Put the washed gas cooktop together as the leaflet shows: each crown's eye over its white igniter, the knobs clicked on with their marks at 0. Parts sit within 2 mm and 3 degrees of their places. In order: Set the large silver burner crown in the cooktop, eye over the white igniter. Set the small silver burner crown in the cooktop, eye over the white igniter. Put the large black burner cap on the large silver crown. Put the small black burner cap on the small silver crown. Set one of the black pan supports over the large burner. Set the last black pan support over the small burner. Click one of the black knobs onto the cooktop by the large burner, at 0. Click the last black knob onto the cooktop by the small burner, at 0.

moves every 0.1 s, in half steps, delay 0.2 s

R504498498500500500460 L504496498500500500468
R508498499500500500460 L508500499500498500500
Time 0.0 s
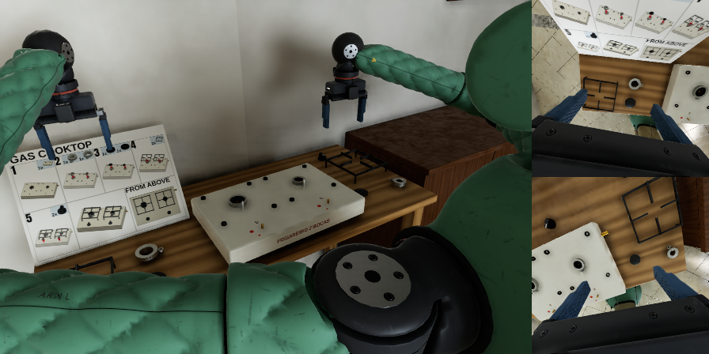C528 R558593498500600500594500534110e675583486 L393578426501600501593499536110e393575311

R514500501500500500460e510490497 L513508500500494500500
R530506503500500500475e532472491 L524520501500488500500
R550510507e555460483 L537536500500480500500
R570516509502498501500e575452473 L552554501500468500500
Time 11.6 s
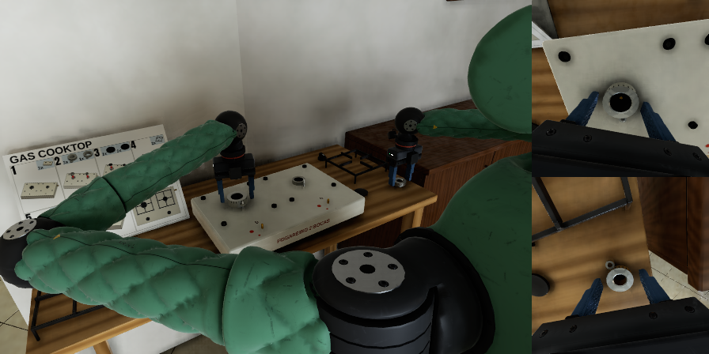C528 R611650504500600500590500543063e728593458 L475632458500600500598499518074e401593357

hold
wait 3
R497496498
hold
hold
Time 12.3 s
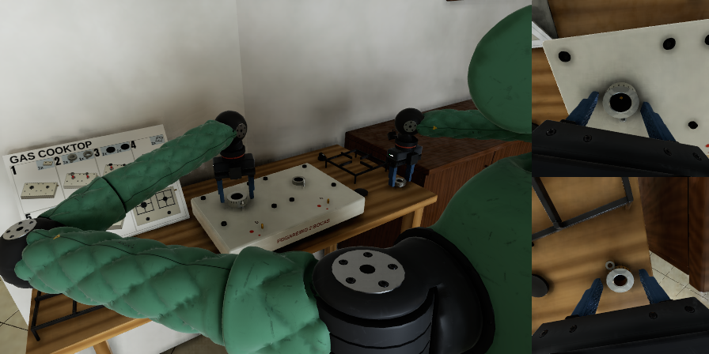C528 R610651503500600500590500543063e729593458 L475632458500600500598499518074e401593357

hold
R501496498500500500460 L500490497500500500506
R501496498500500500460 L498478496
R500496497500500500460 L495462494e499482502
R500498497500500500490 L491454486
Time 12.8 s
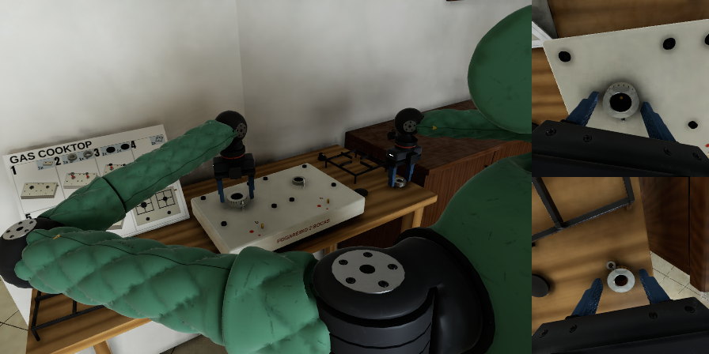C528 R610650503500600500590500543057e728593458 L475632458500600500598499518075e401593357

R500496497500500500490 L471462461
R500496497500500500490 L448482436
L435494420
L434498414
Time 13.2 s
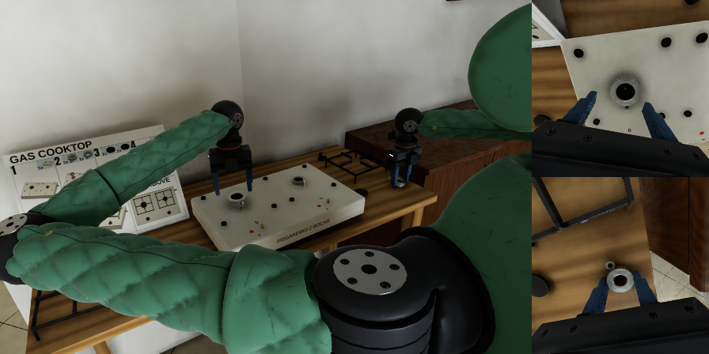C528 R610650503500600500590500543042e728593458 L472624454500600500598500518080e399589353

R498490499500504500500 L436500415
R498480499500510500500 L436502418500500500500e486494398
R494466498500522500500 L435506417e489490390
R486452495501534498500 L434508414
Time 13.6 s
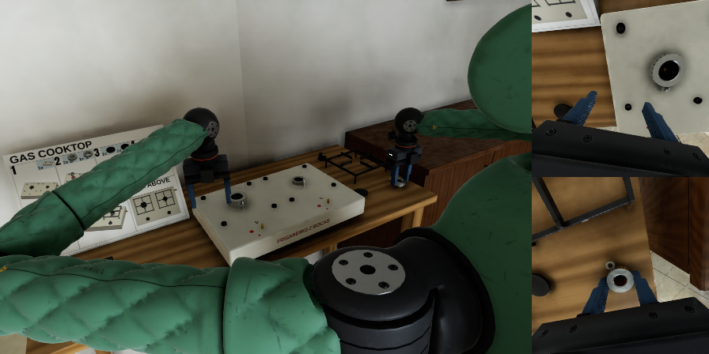C528 R610650503500600500591500542042e728593458 L459624437501600501598499518080e394588330

R473442493501546498500 L434514414
R463440490500556500500 L436518418
R453446490500562500500 L438524422
R447452488500564500500e450482538 L440532423
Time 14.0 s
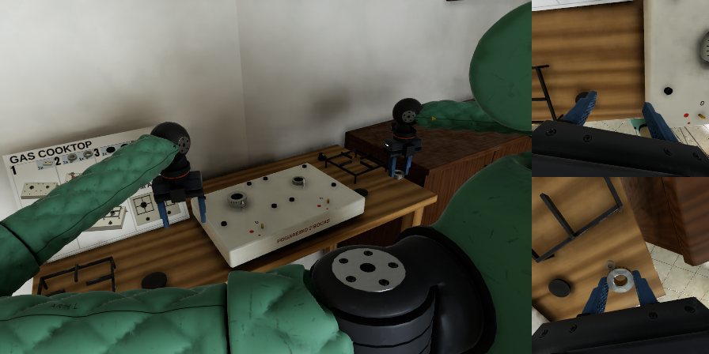C528 R607641502500600500598500519042e726590460 L444626419501600501598499518080e393586304

R445462487500564500500 L452536437
R442466487502566501500 L462538447
R440472488502568501500 L473538463
R442474487499566502500 L485534477
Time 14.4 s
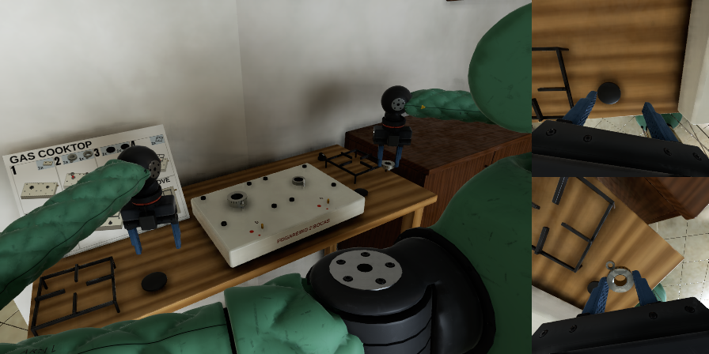C528 R596631500501600500596499473042e717586467 L432633404501600501598499518080e395585283

R447478488499568502500 L496524489
R450482488500566500500 L501512496
R448484486502566501500e444490528 L504504498
R446484485502566501500
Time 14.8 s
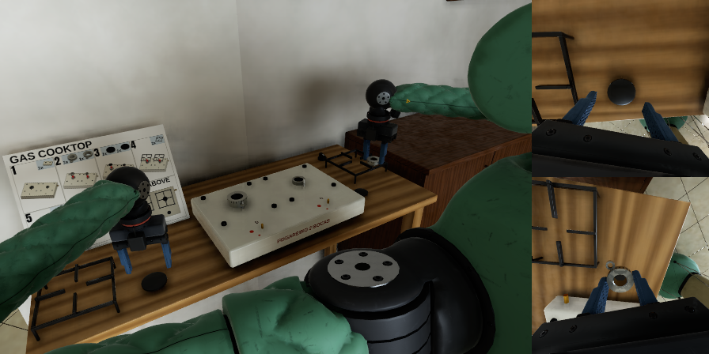C528 R583626498500600500571500430042e706585473 L427641398501600501598499518080e397584275

R446486485500568500500
R445488487500566500500
R442490487500568500500
R444490486502566501500
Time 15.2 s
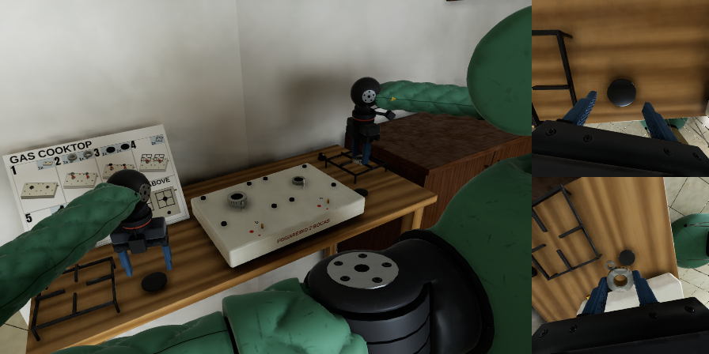C528 R571623495501600500530500404042e695583479 L427642398501600501598499518080e397585275

R444490486502566501500
R443492486500566503500
R443494486499568502500e437496518
R442496484500566500500e433492517
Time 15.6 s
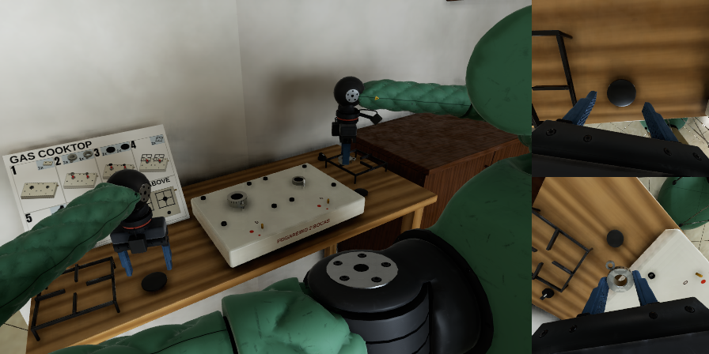C528 R558621493501600500480500402042e683582483 L427642398501600501598499518080e397585275

R439496485500566500500e431492516
R437500484502566501500
R436500485502564501500
R435502484500562500500
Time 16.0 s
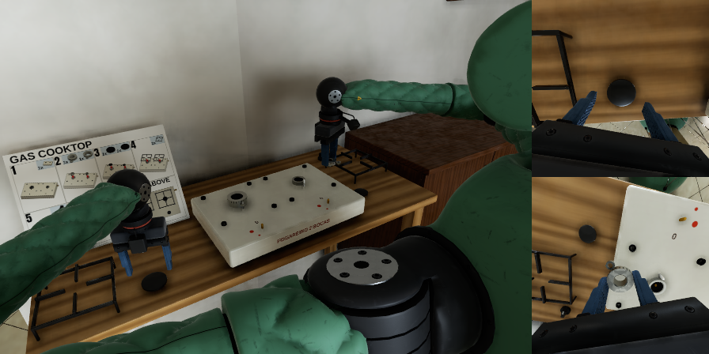C528 R545621490500600500435500424042e670580487 L427642398501600501598499518080e397584275

R437506484500556500500
R445510484500548500500
R455514487502538501500
R466514492502530501500
